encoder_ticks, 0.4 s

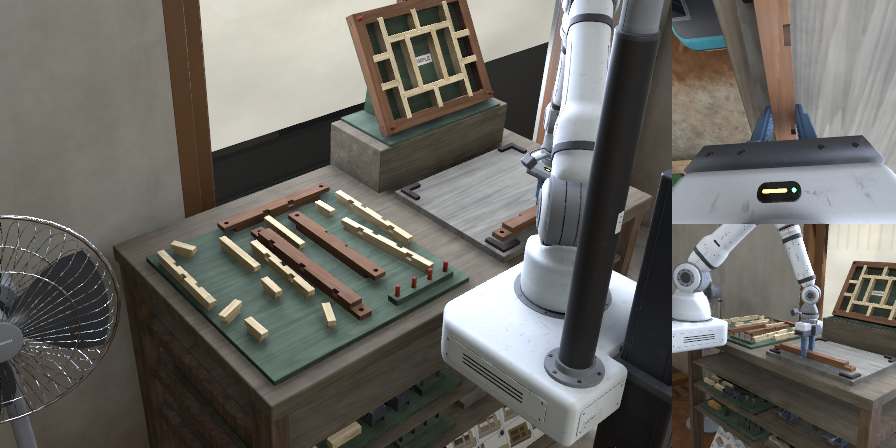R joints 51 37 119 3 22 36, 394 -354 55, -1 0 -100, 100 0 -1, 30. Torso joints 588. Camera -490 996 996, 65 -53 -54, -63 -78 1
2624,2473,3403,2088,2300,2462,30,588

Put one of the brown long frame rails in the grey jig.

2626,2472,3402,2086,2300,2462,0,588
